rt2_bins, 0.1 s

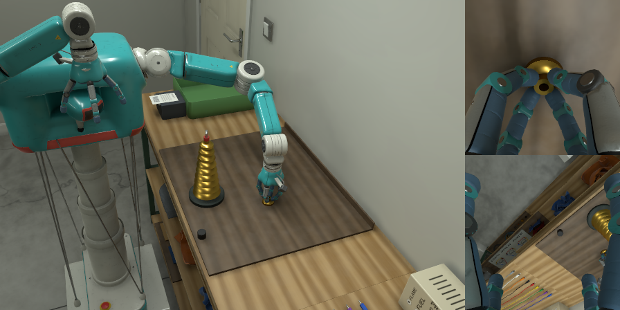R 351 51 451, 0 0 -100, 0 100 0, 126, tips 0 -73 123, 72 0 123, 0 72 123, -72 0 123. L 397 557 33, 0 0 -100, 71 -70 0, 15, tips 0 16 124, 14 0 124, 0 -13 125, -13 0 124. Base. Camera 1346 35 998, -75 30 -60, 35 94 3

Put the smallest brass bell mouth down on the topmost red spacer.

0 128 128 128 128 128 128 0 128 128 128 128 128 128 128 128 128 128 128 128 128 128 130 128 128 128 254 128 127 128 126 128 128 128 127 128 130 128 128 128 128 128
